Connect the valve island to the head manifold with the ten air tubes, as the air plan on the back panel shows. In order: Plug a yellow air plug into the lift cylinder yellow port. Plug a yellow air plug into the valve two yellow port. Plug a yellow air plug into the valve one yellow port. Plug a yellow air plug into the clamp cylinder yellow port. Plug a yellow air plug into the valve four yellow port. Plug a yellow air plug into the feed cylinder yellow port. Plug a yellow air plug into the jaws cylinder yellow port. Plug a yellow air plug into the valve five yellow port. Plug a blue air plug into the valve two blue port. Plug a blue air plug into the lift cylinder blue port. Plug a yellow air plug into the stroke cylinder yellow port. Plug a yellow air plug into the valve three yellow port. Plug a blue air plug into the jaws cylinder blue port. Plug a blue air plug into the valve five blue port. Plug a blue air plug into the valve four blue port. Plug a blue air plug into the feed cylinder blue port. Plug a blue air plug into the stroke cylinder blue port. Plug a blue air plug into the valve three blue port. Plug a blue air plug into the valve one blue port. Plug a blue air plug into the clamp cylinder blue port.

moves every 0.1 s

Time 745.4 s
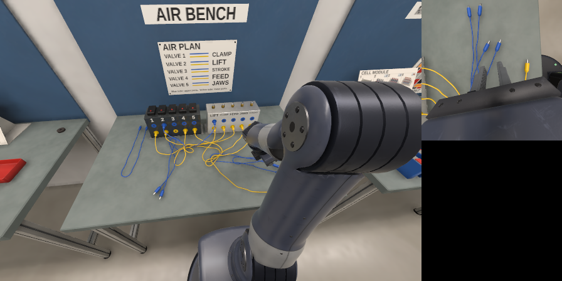C547 R567640350548586517531502405026e537529282

R503525447499529500500
R502522455500522500500
R502517465500516500500
R502512475499510500500
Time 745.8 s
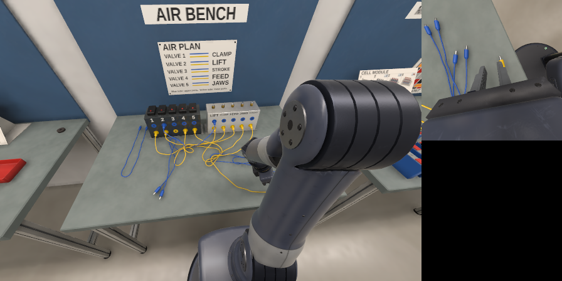C547 R568650329551586499495502400026e537530283

R501508483499506500500
R500505489500504500500
R500502494
R501501497
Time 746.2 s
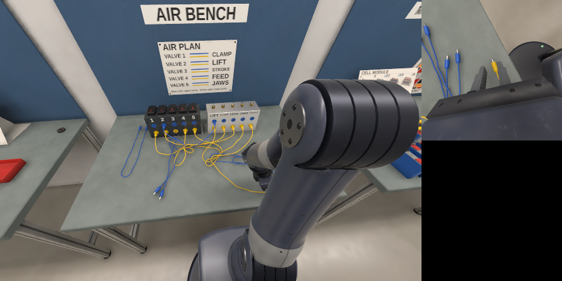C547 R568652325551586496490501400026e537530283

hold
R500500500
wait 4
R501500501
hold
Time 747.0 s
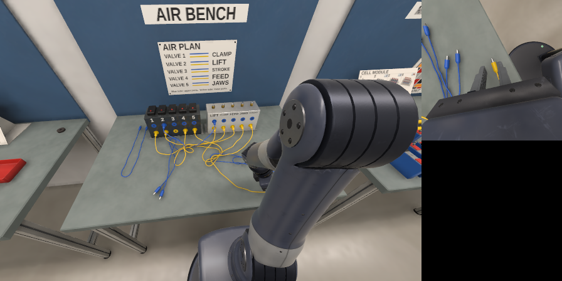C547 R568652325551586496490501400026e537530283

hold
hold
R501507499500498500500
R502515498499496501500
R502521499499496501500
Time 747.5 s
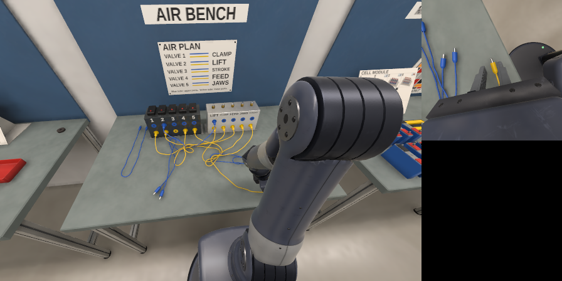C547 R569656325550587497494500400026e538530287

R501523499500496501500
R500519499
R500513499
R500507499500499500500
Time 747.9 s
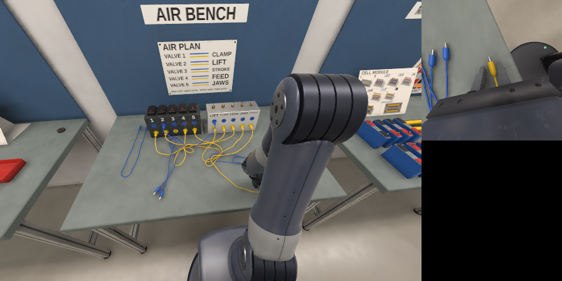C547 R569663324549587499497500400026e538533296

R500503500
hold
hold
R501500500500500500474
hold
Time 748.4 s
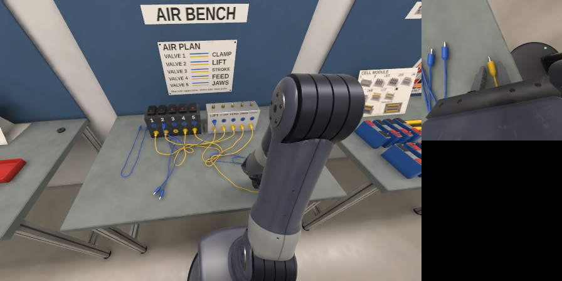C547 R569664324549587499498500400023e538534297

hold
hold
hold
hold
R500493500
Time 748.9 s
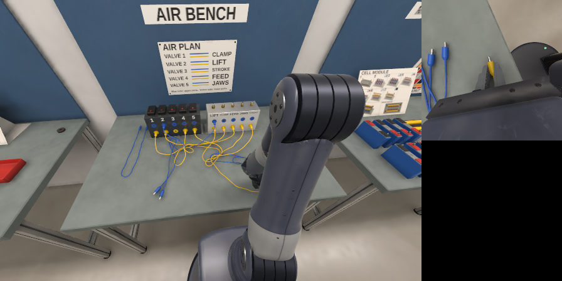C547 R569664324550587499498500400012e538534297

R497485501500499500500
R487476508500495500500
R476471516500491500500
R464474524500487500500
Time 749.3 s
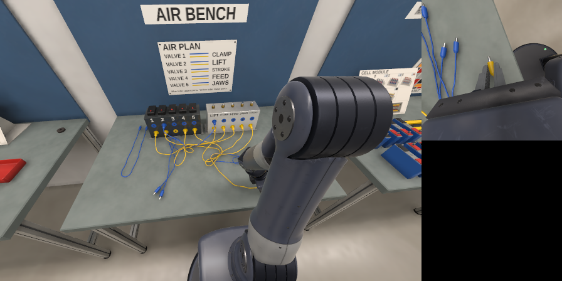C547 R563655328550587503505500400012e536530286

R455481530500484501500
R452488532500482501500
R452491533500480500500
R450491534500478500500
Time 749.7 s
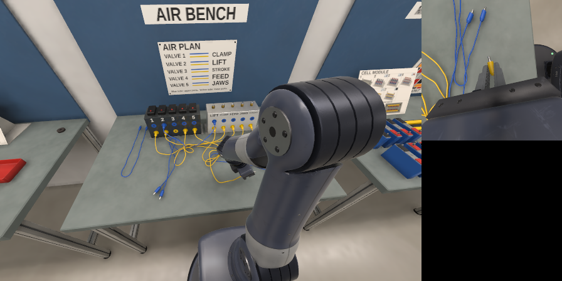C547 R543648341548587516531500405012e530530284

R450491534500477501500
R451492534500476501500
R451492533500475501500
R451491533500475501500
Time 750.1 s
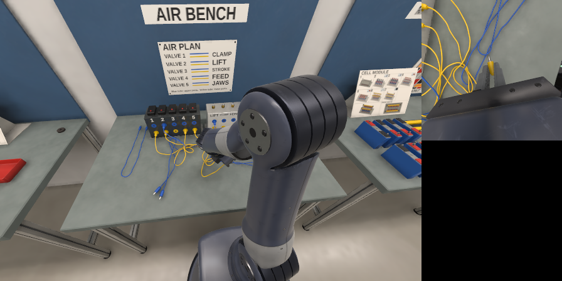C547 R524644354540587529558500419012e525531287

R451491534501474501500
R452492533501475500500
R451491533500475500500
R451491533500475501500
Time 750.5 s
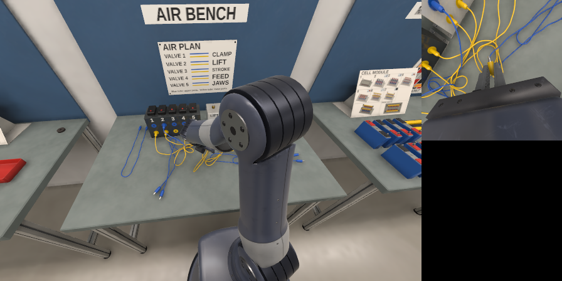C547 R503640369527587542584500446012e519534292

R451491533500476501500
R451491534500477501500
R452491533501478501500
R452491533501479501500
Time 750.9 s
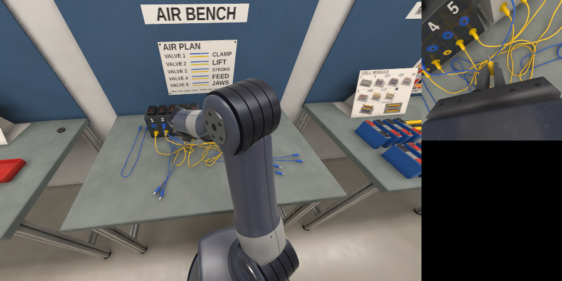C547 R478636385508587549599500483012e513538299

R451492533500481500500
R452498534500484500500
R454506533501486501500
R466520525501491501500
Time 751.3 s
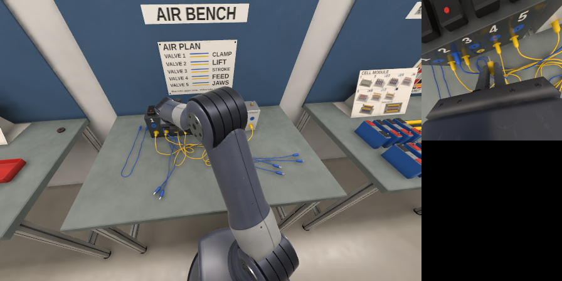C547 R457635399496587549600500508012e504547310

R481530516500496501500
R493531509
R500526505
R502520502501500500500
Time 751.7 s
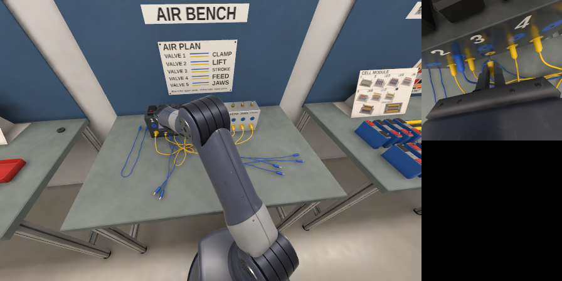C547 R452648405494587549599500512012e498556317

R501515502
R501510501
R501506501
hold
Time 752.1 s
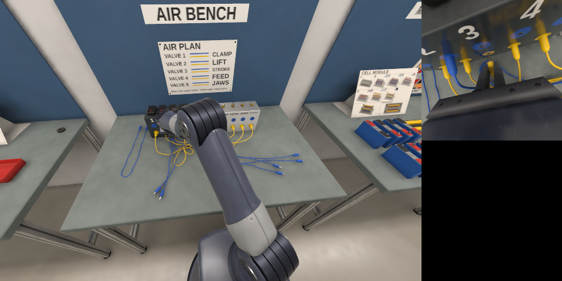C547 R451653406494587550599500512012e497558319

R501501500
hold
hold
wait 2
R502498499
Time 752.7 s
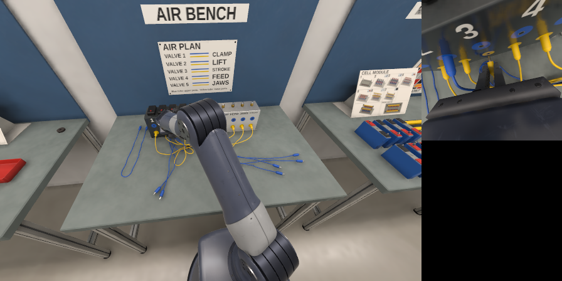C547 R451654406494587550599500512012e497559319

hold
R502498498
hold
hold
hold
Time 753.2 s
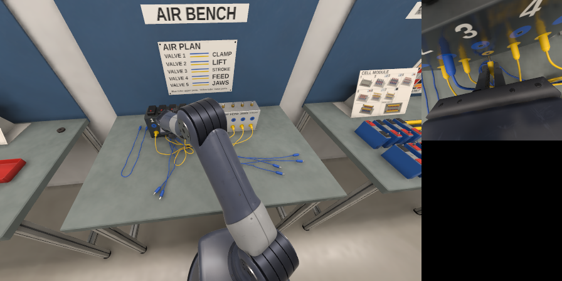C547 R452653405494587550599500512012e497558319

R501498502
R501497503
R501498502
hold
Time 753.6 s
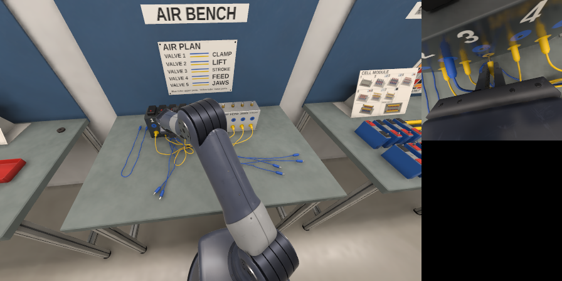C547 R452653406494587550599500512012e497559319

R501499502
R501498505
R500499508
R500498509
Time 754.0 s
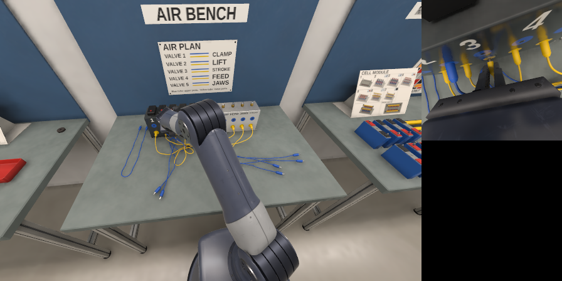C547 R451653409494587549599500512012e497560321

R500499510
R500499510
R500499510
R500499509
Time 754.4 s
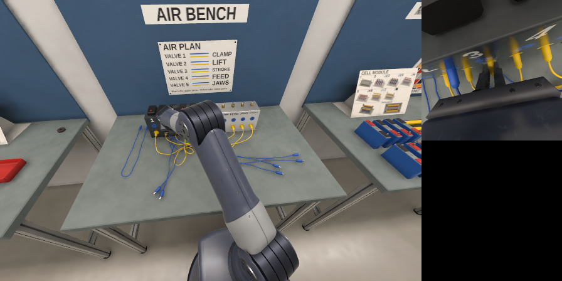C547 R451653411495587548599500512012e496562322

hold
hold
R501498503
R501498500
R501498499
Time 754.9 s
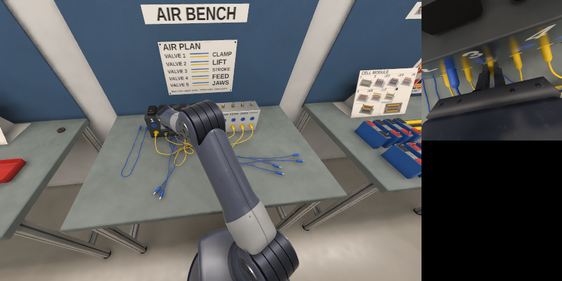C547 R451653410494587549599500512012e497561322

hold
hold
R501498500500500500514
hold
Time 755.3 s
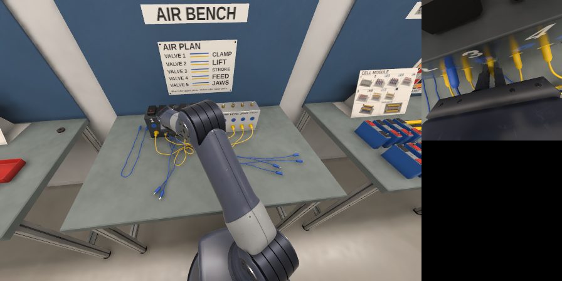C547 R451653410494587549599500512017e497561322

hold
hold
R502495497
R502487493
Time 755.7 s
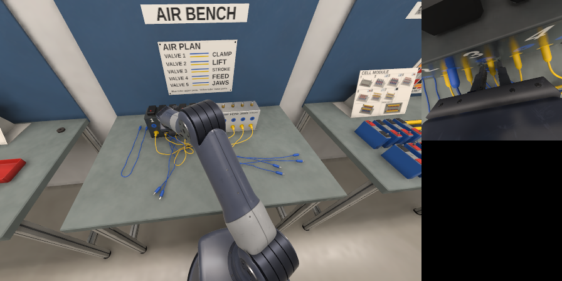C547 R451653410494587549599500512026e497561321

R503474487
R504458481500502500500
R517456474500506500500
R538466469500513500500
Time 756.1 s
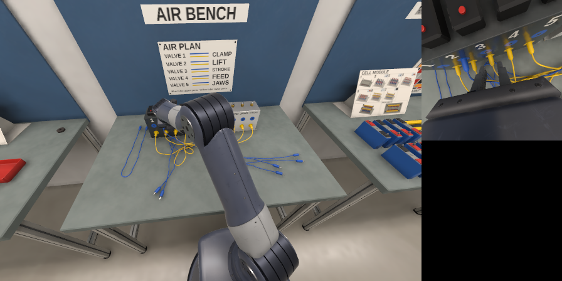C547 R454637402496587550600500508026e502550312

R556483469500519500500
R564497471500523500500
R567506472500527500500
R568509474500530500500
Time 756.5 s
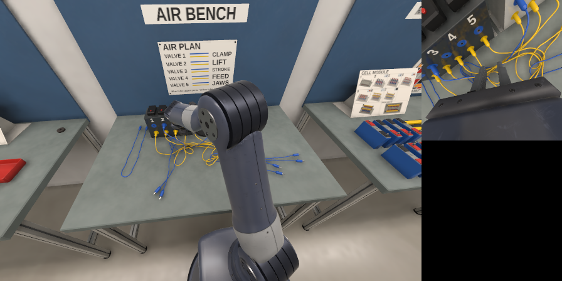C547 R480635390512587549597501475026e512540302

R567510475500531499500
R568510475500532499500
R567510475500534500500
R568510474500535500500
